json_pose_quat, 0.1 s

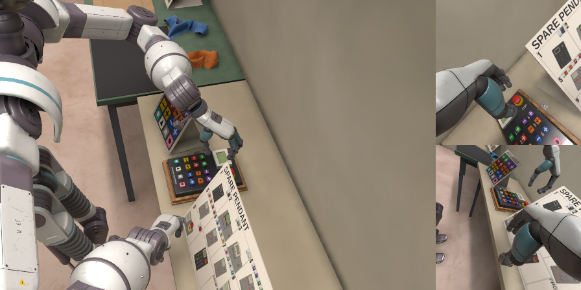R 310 -293 876, 4 5 -100, 58 81 6, 70, tips 21 13 153, 30 103 155, 6 104 155. L 532 -44 965, 0 0 -100, -93 36 0, 53, tips 22 -21 153, 33 -94 155, 9 -95 155. Base. Camera 275 -1005 2094, 17 65 -74, 97 -24 1
{"right": {"position": [0.310, -0.293, 0.876], "rotation": [0.009, 0.304, 0.952, 0.030], "gripper": 0.070, "thumb": [0.021, 0.013, 0.153], "index": [0.030, 0.103, 0.155], "middle": [0.006, 0.104, 0.155]}, "left": {"position": [0.532, -0.044, 0.965], "rotation": [0.002, 0.567, -0.824, 0.001], "gripper": 0.053, "thumb": [0.022, -0.021, 0.153], "index": [0.033, -0.094, 0.155], "middle": [0.009, -0.095, 0.155]}, "base": [0.000, 0.000, 0.000]}

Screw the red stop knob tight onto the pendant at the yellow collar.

{"right": {"position": [0.310, -0.293, 0.877], "rotation": [0.010, 0.304, 0.952, 0.030]}, "left": {"position": [0.501, -0.044, 0.989], "rotation": [-0.001, 0.574, -0.819, -0.002], "gripper": 0.054, "middle": [0.009, -0.096, 0.155]}}
